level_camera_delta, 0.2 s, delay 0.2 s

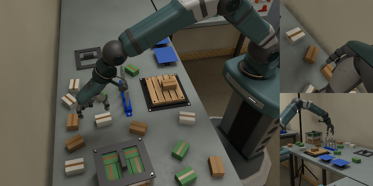R -162 653 533, 7 100 3, -94 8 -34, 51, tips 15 2 124, 15 92 126, 6 43 74. Base. Camera 769, 0 72 69, 100 1 0

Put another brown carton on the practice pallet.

R433542439498498499501t500500500i500500500m500500500 B500500500
